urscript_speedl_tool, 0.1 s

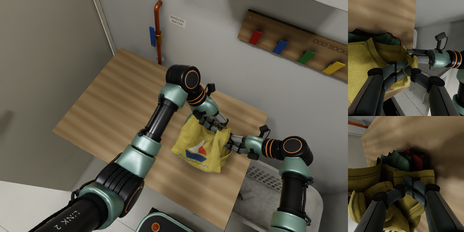R 210 735 222, -61 71 34, 63 70 -33, 0, tips 0 2 142, 12 1 144, -12 1 144. L 159 646 246, 54 79 -28, 69 -61 -38, 0, tips 0 5 142, 12 -7 144, -12 -7 145. Base. Camera 1608, 2 91 40, 100 -2 0

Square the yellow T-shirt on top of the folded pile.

speedl(in_tool([0.004, -0.009, 0.009, 0.00, 0.00, 0.00]), a=5) # right
rq_move(255) # right
set_thumb([0.000, 0.000, 0.000]) # right
set_index([0.000, 0.000, 0.000]) # right
set_middle([0.000, 0.000, 0.000]) # right
speedl(in_tool([0.000, 0.000, 0.000, 0.00, 0.00, 0.00]), a=5) # left
rq_move(255) # left
set_thumb([0.000, 0.000, 0.000]) # left
set_index([0.000, 0.000, 0.000]) # left
set_middle([0.000, 0.000, 0.000]) # left
set_base([0.000, 0.000, 0.00])
